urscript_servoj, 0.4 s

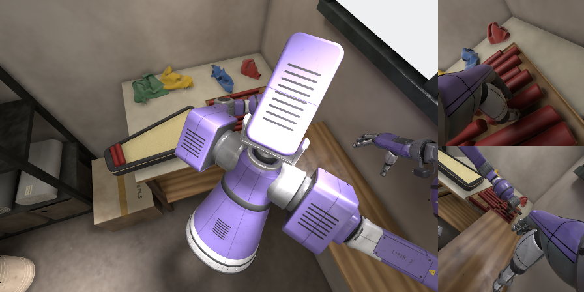R joints 69 93 -16 124 125 -79 -24, 331 -270 372, 0 0 -100, 47 88 0, 96, tips 15 -12 123, 21 106 124, 4 106 125, -13 107 122. L joints 76 24 -68 80 21 -97 103, 574 168 26, 0 -1 -100, -58 -82 1, 10, tips 15 -29 125, 15 -64 126, 7 -44 68, -10 -40 60. Torso joints 454. Base. Camera -229 -63 1006, 41 30 -86, 60 -80 0
servoj([1.2053, 1.6276, -0.2754, 2.1728, 2.1869, -1.3820, -0.4112]) # right
rq_move(0) # right
set_thumb([0.015, -0.012, 0.123]) # right
set_index([0.021, 0.106, 0.124]) # right
set_middle([0.004, 0.106, 0.125]) # right
set_ring([-0.013, 0.107, 0.122]) # right
servoj([1.3231, 0.4254, -1.1884, 1.4008, 0.3600, -1.6928, 1.7955]) # left
rq_move(228) # left
set_thumb([0.015, -0.029, 0.125]) # left
set_index([0.015, -0.064, 0.126]) # left
set_middle([0.007, -0.044, 0.068]) # left
set_ring([-0.010, -0.040, 0.060]) # left
set_torso([0.454])
set_base([0.000, 0.000, 0.0000])

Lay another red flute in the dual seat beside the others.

servoj([1.3450, 0.4349, -1.1674, 1.4445, 0.3752, -1.7441, 1.7796]) # left
rq_move(255) # left
set_thumb([0.016, -0.040, 0.122]) # left
set_index([0.017, -0.054, 0.123]) # left
set_middle([0.007, -0.044, 0.064]) # left
set_ring([-0.010, -0.041, 0.057]) # left
